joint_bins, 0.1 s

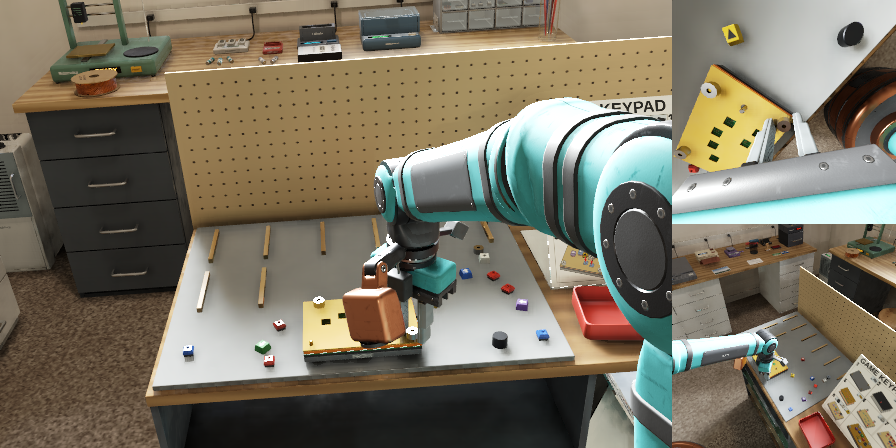R joints 11 6 112 0 62 -127, 667 -113 788, 0 1 -100, -90 -45 -1, 26. Base. Camera -30 287 1412, 81 -34 -49, -42 -91 -6

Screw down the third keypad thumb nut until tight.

128 128 128 128 127 101 51 128 128 128
